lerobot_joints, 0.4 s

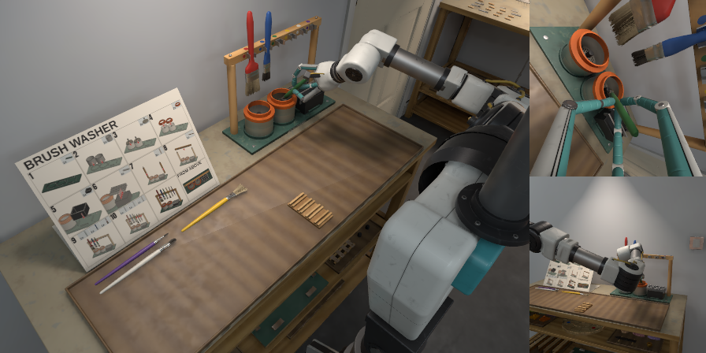R joints 17 66 -10 103 -133 55 -103, 656 -453 152, 76 -9 -64, 33 -79 51, 10, tips 0 -12 198, 10 6 198, -10 6 198. Torso joints 384. Base. Camera -30 386 851, 49 -50 -72, -70 -71 2
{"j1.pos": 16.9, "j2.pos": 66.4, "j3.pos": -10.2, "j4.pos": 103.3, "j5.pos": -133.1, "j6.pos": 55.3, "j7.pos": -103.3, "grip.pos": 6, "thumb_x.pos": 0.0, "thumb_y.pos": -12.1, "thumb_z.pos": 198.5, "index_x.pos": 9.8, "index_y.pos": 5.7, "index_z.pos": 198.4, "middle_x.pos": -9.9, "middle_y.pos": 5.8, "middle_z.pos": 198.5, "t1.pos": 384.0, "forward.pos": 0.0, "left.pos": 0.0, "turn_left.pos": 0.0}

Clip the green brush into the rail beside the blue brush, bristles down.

{"j1.pos": 30.6, "j2.pos": 64.8, "j3.pos": -14.5, "j4.pos": 98.9, "j5.pos": -125.2, "j6.pos": 71.4, "j7.pos": -109.7, "grip.pos": 0, "thumb_x.pos": 0.0, "thumb_y.pos": -6.1, "thumb_z.pos": 196.5, "index_x.pos": 1.0, "index_y.pos": 0.5, "index_z.pos": 195.1, "middle_x.pos": -0.2, "middle_y.pos": 0.7, "middle_z.pos": 194.6, "t1.pos": 384.0, "forward.pos": 0.0, "left.pos": -0.1, "turn_left.pos": 0.0}
